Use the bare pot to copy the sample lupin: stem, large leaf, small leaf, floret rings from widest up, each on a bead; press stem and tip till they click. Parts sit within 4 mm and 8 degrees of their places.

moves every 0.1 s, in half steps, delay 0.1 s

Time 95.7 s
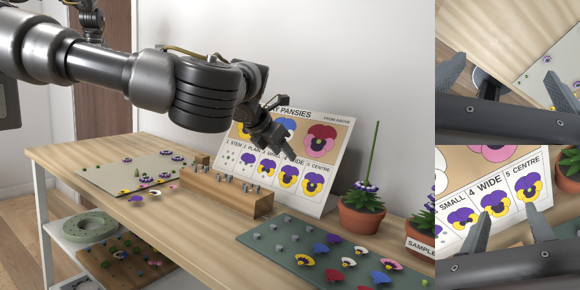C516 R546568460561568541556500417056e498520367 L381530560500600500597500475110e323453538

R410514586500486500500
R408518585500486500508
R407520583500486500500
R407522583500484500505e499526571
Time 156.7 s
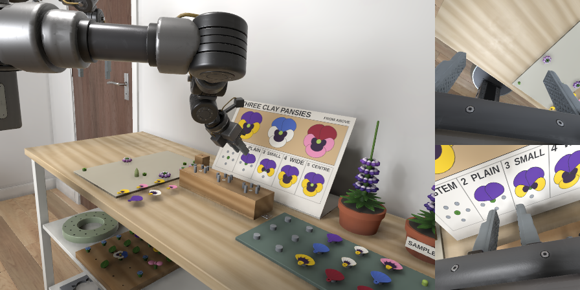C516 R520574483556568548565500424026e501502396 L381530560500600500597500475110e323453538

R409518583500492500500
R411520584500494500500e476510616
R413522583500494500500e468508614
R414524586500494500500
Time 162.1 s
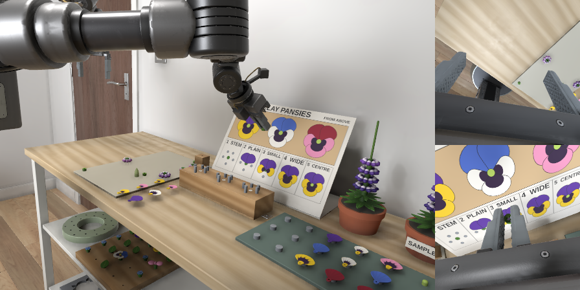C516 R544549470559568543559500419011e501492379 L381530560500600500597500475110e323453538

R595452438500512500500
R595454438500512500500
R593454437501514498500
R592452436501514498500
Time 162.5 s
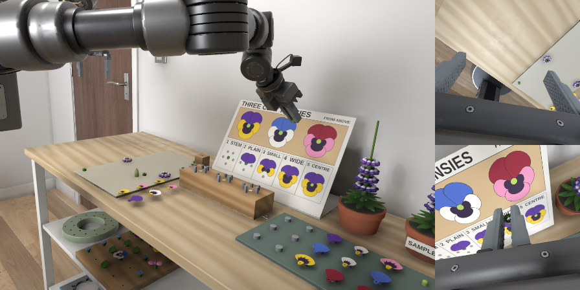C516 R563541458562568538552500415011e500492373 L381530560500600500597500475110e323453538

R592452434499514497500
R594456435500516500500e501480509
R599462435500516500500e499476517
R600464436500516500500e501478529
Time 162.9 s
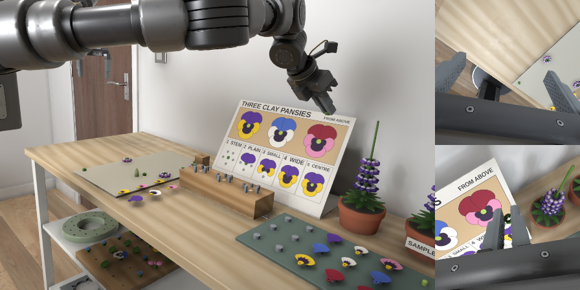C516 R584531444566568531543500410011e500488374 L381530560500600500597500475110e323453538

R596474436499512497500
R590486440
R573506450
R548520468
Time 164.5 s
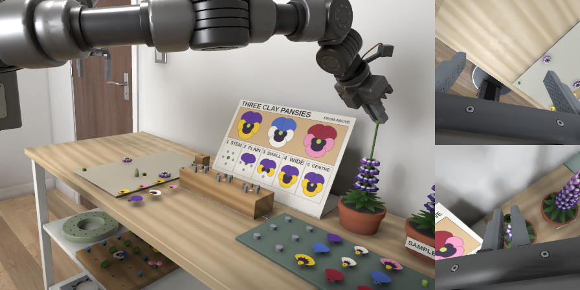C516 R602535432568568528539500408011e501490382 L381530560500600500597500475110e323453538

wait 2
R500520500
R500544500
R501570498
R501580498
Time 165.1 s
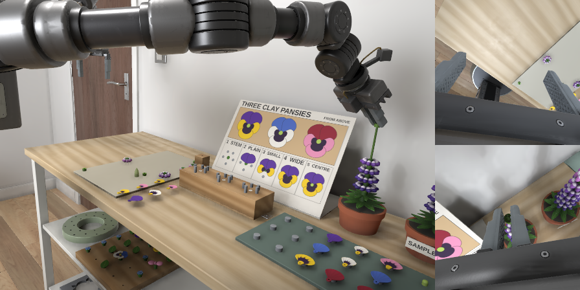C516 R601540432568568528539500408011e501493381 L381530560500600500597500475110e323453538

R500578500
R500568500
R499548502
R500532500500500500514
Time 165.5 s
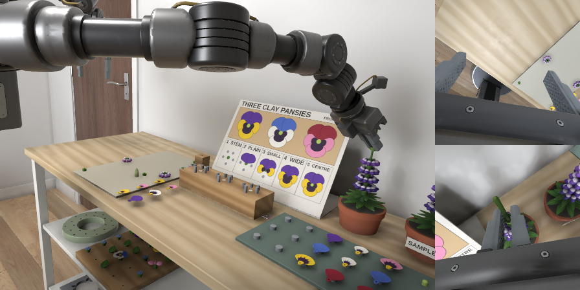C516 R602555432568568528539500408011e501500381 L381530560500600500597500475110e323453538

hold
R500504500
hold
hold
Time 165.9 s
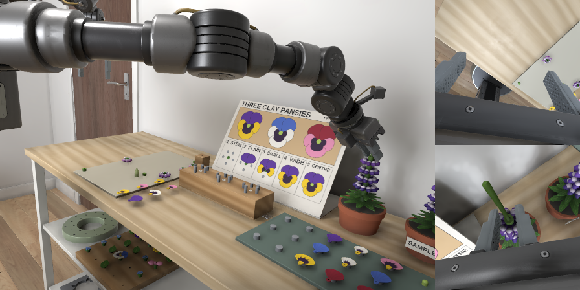C516 R602557432568568528539500408025e502501381 L381530560500600500597500475110e323453538

hold
R481490494
R458478487
R430470486
R412472494
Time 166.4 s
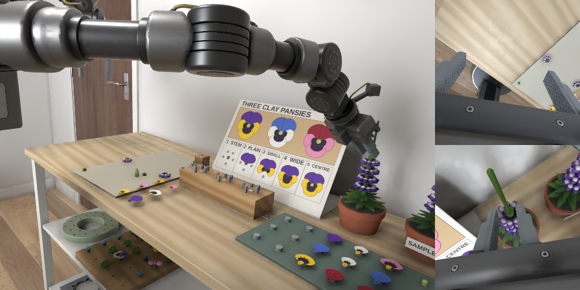C516 R593554430568568528539500408025e500499371 L381530560500600500597500475110e323453538

R395484513501492503500
R387498531499486502505
R381510546499482502500
R377516551500480500512
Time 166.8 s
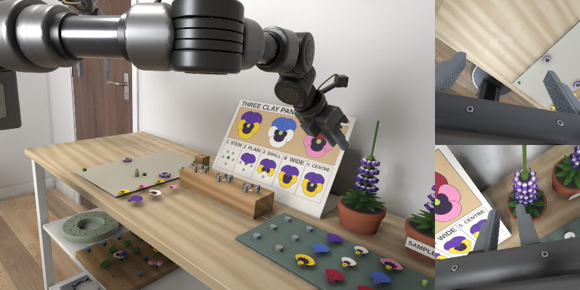C516 R574553435566568533545499411030e497499359 L381530560500600500597500475110e323453538

R376516553502480501500
R376518553499478502507e496498490
R382520555499478502500e502494501
R387522557499478502507
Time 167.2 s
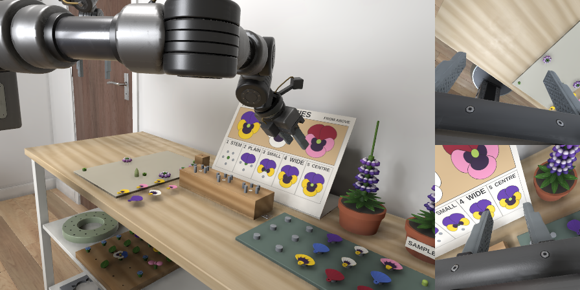C516 R551556445561568541557499418044e496500356 L381530560500600500597500475110e323453538

R388524560501480503500
R387524559501480503505
R385522558500480500500
R385522558500478500500
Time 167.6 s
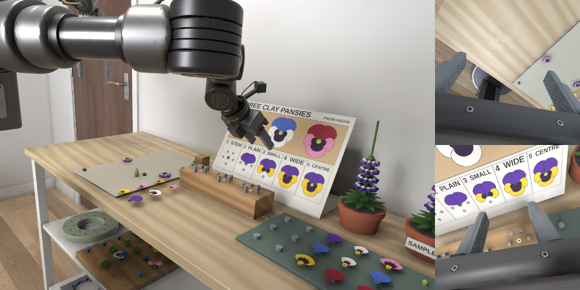C516 R530561456555568549567500426056e498500360 L381530560500600500597500475110e323453538

R387526559500478500500
R387530557499480502500e514502564
R388530555499480502500e515496573
R388530555500480500500
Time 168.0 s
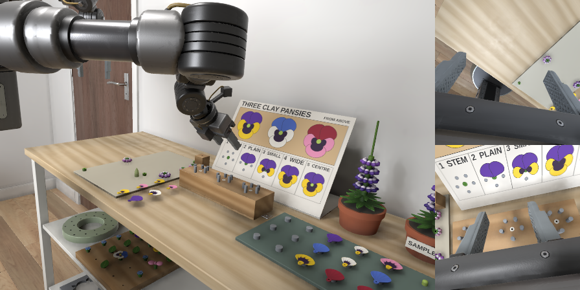C516 R505567468546568557577500437056e500500372 L381530560500600500597500475110e323453538

R390534556500480500500
R392542557500478500500
R396546556500478500500
R396550556500480500500e498532599
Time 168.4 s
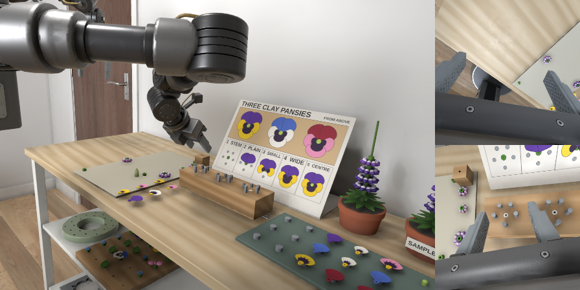C516 R487573478539568562585500447056e502504389 L381530560500600500597500475110e323453538

R399552555499480502500e488536597
R400556558499480502500e485544593
R411562558500484500500e479556587
R426566558e474560582
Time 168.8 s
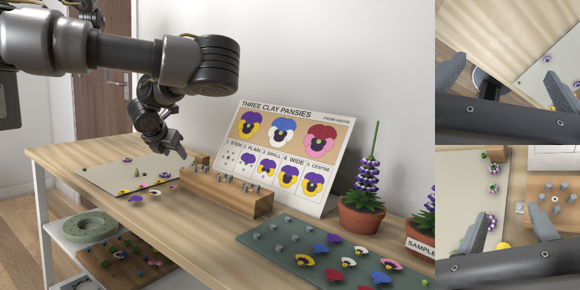C516 R467586490531568566591500458056e499512408 L381530560500600500597500475110e323453538

R454564548502496501500e477560551
R479552535
R498532516
hold
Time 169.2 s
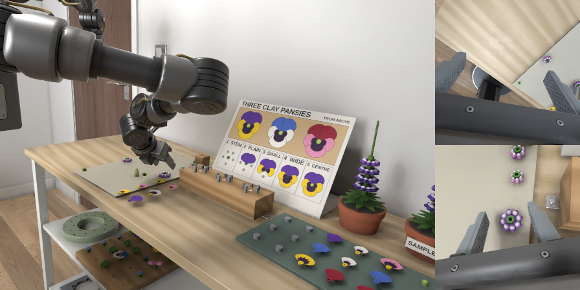C516 R463595496530568567591500459056e496521415 L381530560500600500597500475110e323453538

hold
hold
hold
R500512500
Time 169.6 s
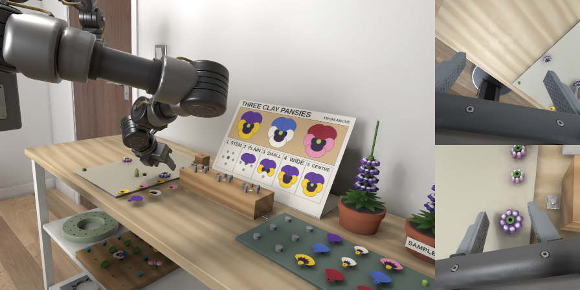C516 R463595496530568567591500459056e496522415 L381530560500600500597500475110e323453538

R499524502
R499530502
R501524503
R501518503
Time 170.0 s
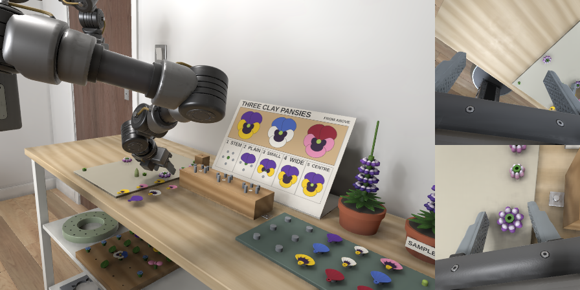C516 R463600497530568567591500459056e495525414 L381530560500600500597500475110e323453538

R499512502
hold
hold
hold
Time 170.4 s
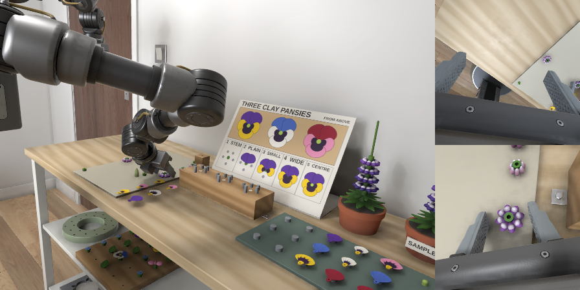C516 R463601497530568567591500459056e495526414 L381530560500600500597500475110e323453538

R500500500500500500478
hold
hold
hold
R500496500
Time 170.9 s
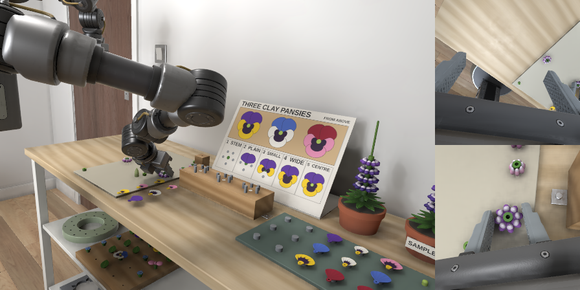C516 R463601497530568567591500459040e495526414 L381530560500600500597500475110e323453538

R501476498
R505450498
R526424489
R549406481498504499500
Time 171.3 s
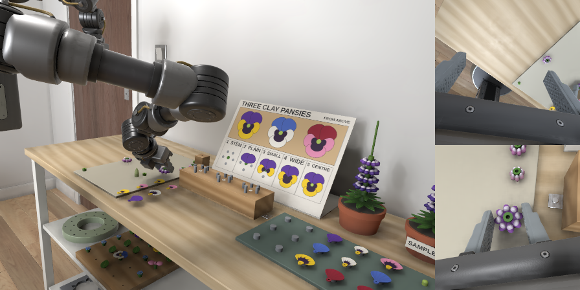C516 R464593496530568567591500459040e496521413 L381530560500600500597500475110e323453538

R570404468498508499500e525412461
R582410460498510499500e522418442
R593422454500512500500e519432417
R596428451500514500500
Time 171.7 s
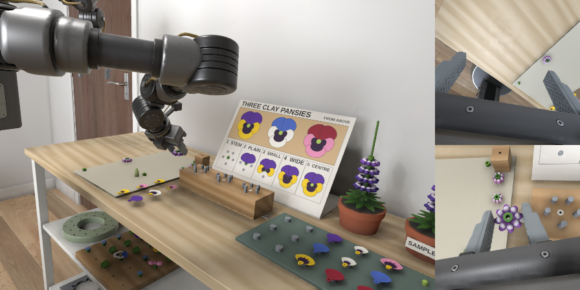C516 R481574488534568565588500453040e501506402 L381530560500600500597500475110e323453538

R597434449500514500500
R597436449500514500500
R599436450500514500500
R598436452500516500500
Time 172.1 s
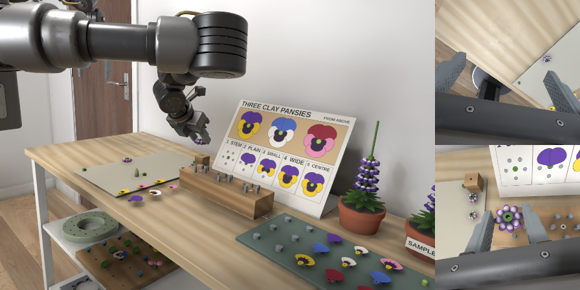C516 R498564480539568562584500446040e502499384 L381530560500600500597500475110e323453538

R598440452500516500500
R598442452500516500500e493478439
R600448453498516499500
R602452454499518497500
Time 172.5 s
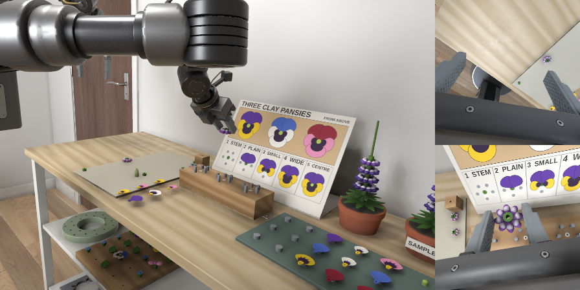C516 R519551469546568556577500437040e500496371 L381530560500600500597500475110e323453538

R607456451501520498500
R610456448500520500500
R608456448500520500500
R610454448500520500500
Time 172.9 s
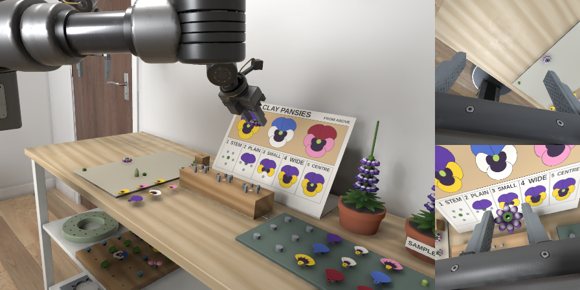C516 R537544461552568551570500428040e498495364 L381530560500600500597500475110e323453538

R610458448501520498500
R610460450501522498500e497484497
R612462449498522499500
R614460450498524499500
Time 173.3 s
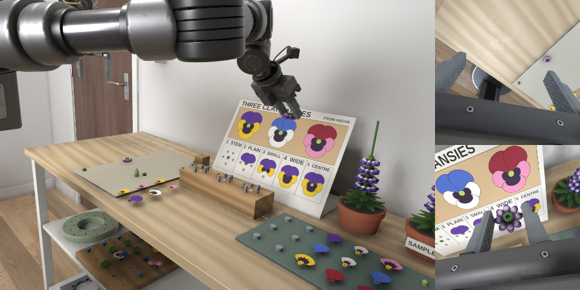C516 R558536451559568544559500419040e498493363 L381530560500600500597500475110e323453538

R615462448500524500500
R613464447501524498500
R613468447499526497500
R612472449499524497500
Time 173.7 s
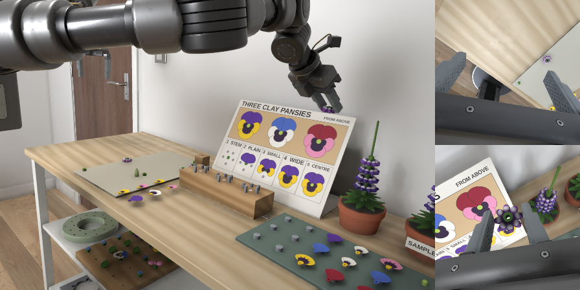C516 R583529439565569532544501410040e499490369 L381530560500600500597500475110e323453538

R607482456499518497500
R599494461
R572514472
R542528483
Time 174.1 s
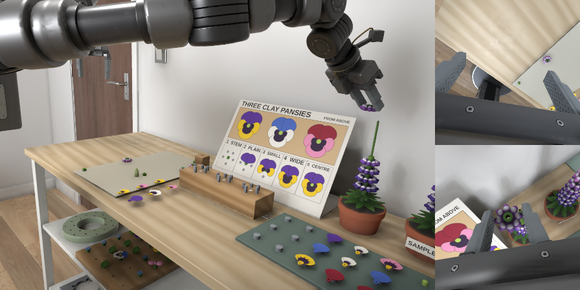C516 R600529432567569528539500408040e500488381 L381530560500600500597500475110e323453538

R518524494
hold
hold
hold
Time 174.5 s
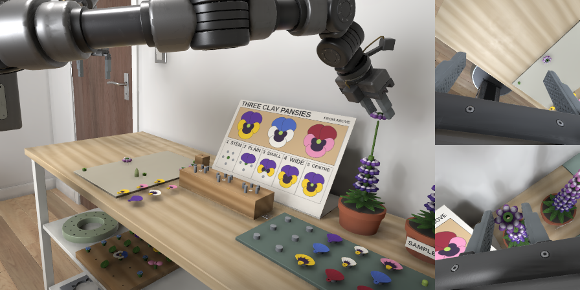C516 R601531432568568528539500408040e501489383 L381530560500600500597500475110e323453538

hold
R500502500
R500506500
R499512502
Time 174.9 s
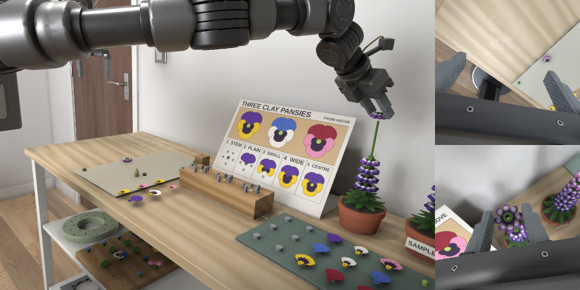C516 R601532432568568528539500408040e501490383 L381530560500600500597500475110e323453538

R497516501
hold
R498506499
hold
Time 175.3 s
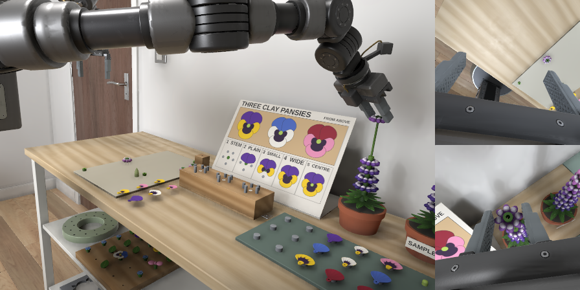C516 R601534432568568528539500408040e501491382 L381530560500600500597500475110e323453538

hold
hold
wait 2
R497496501
hold
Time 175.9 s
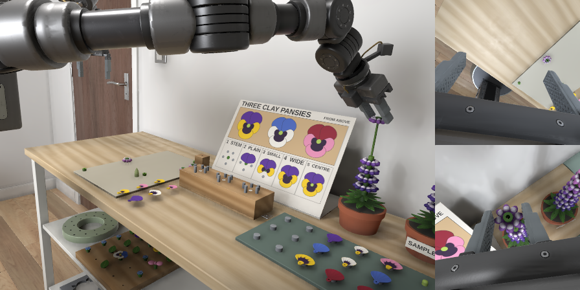C516 R601534432568568528539500408040e501491382 L381530560500600500597500475110e323453538

hold
R497498501
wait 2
R498528499
R498560499
R498590499
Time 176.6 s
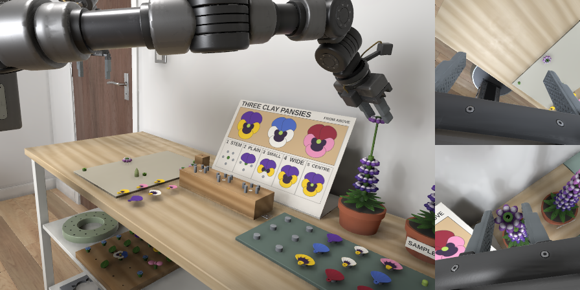C516 R601539432568568528539500408040e501493381 L380530560500600500597500475110e323453538

R501594498
R500576500
R499550502502500501514
R497520501
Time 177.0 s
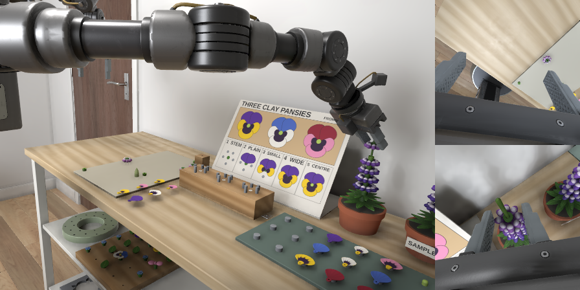C516 R601553432568568528539500408040e501500380 L381530560499600500597501475110e323453538

R497506501
hold
hold
hold
hold
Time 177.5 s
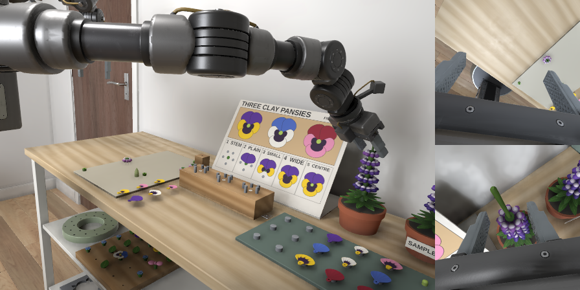C516 R601554432568568528539500408054e501501380 L381530560500600500597500475110e323453538

hold
R500500500
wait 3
R482488492e498484473
R459478485e493484439
R431472484500500500500e486488414
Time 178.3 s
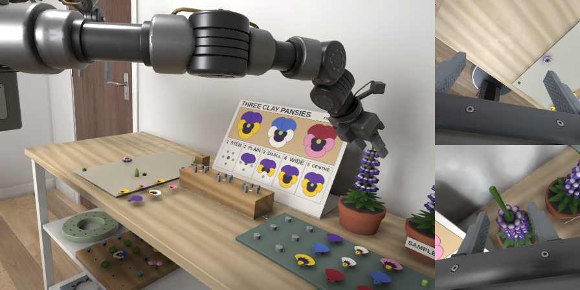C516 R599554432568568528539500408054e501499375 L381530560499600500597501475110e323453538

R411478491500498500500e482496412
R394490510500490500500
R385506526500480500500
R380516539499470502500
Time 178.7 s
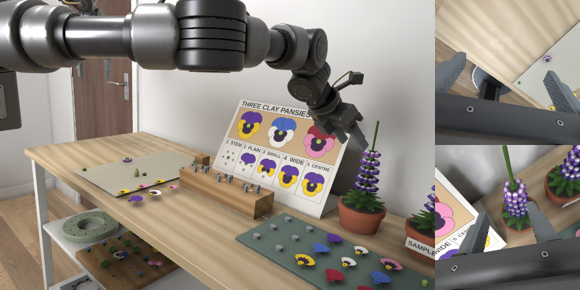C516 R582550431567568531542500409054e497499359 L381530560500600500597500475110e323453538

R376520542499464502495
R378522544499460502500
R380526543500458500491
R385528547502458501500
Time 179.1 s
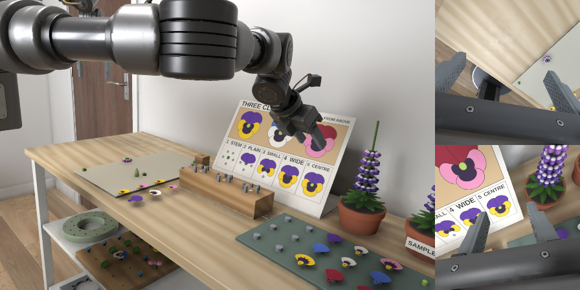C516 R559554439558568545561499421045e494501350 L381530560500600500597500475110e323453538

R385530547501458503496
R383530553499458502500
R382532555500460500495
R380532558500460500500
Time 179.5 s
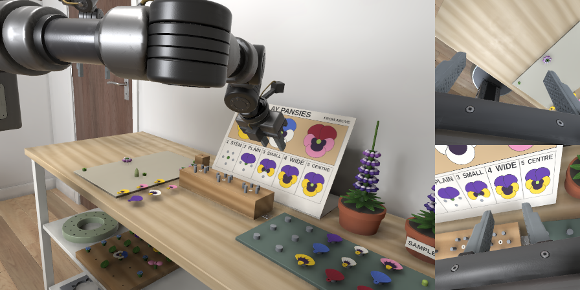C516 R537560448544568558580499440036e493503347 L381530560500600500597500475110e323453538

R380530558502460501496
R381528557501460503500e512500524
R383530551499460502496e513498531
R384526549500462500500
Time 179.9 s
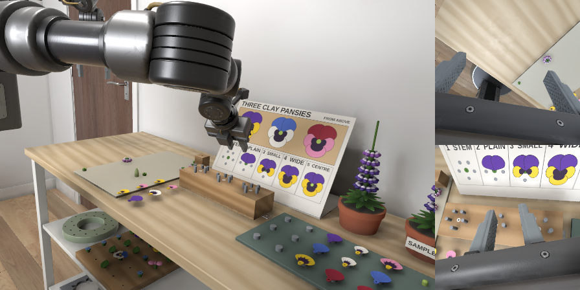C516 R514566459527568568593500463027e495503352 L381530560500600500597500475110e323453538

R386528546500462500500
R385526543500462500500
R383526542500462500500
R379522541501464503500
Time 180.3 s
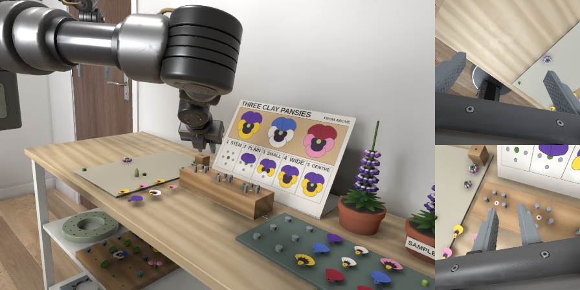C516 R489571469508568573600499490028e498505360 L381530560500600500597500475110e323453538

R380518539499464502503
R380516539500464500500e516506570
R380516539500464500496
R378514538500464500500
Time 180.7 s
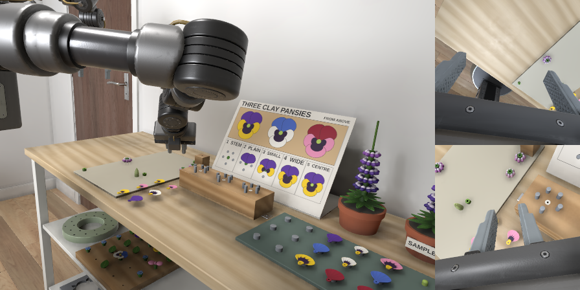C516 R469575476492568573599500511031e501507373 L381530560500600500597500475110e323453538

R377514535500464500500
R378516534500466500500
R377518531499466502500e500520598
R376518533499466502500e492522607
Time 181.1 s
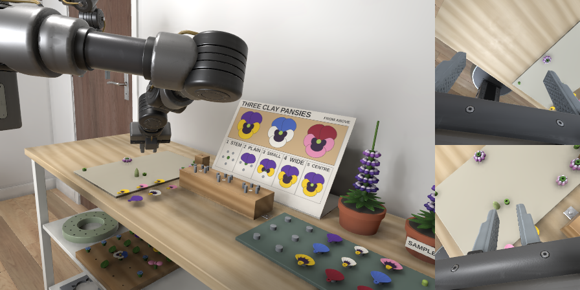C516 R445578483476569569594500533026e501511391 L381530560500600500597500475110e323453538

R378518534500466500500e484524612
R380522534502468501500e477526612
R383524531502468501500e470528609
R385528532500470500500
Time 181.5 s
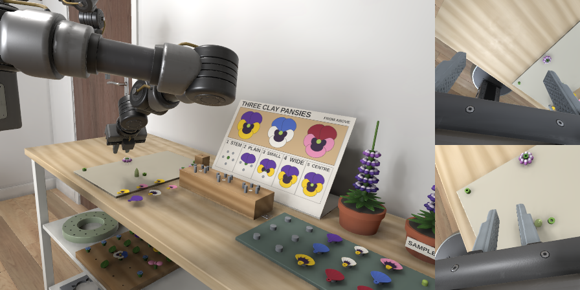C516 R419582490460568561583500555026e497516412 L381530560500600500597500475110e323453538

R383532536500474500500
R389536538500484500500
R400540536
R425542529e450544568
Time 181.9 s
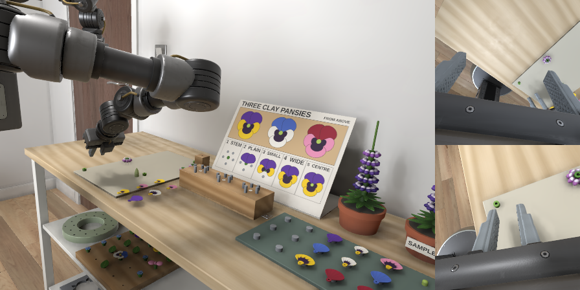C516 R400588496452568555576500565026e487525433 L381530560500600500597500475110e323453538

R454538522
R480526511
hold
R500502500
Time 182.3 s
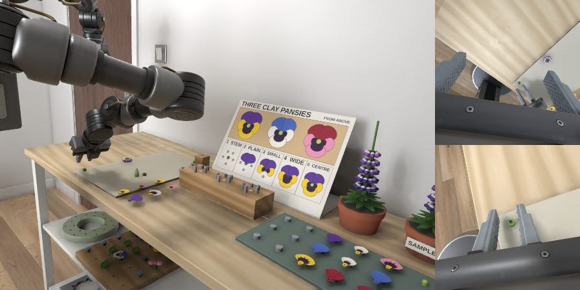C516 R392595500452568555576500565026e482530438 L381530560500600500597500475110e323453538

hold
hold
R500512500
R500526500
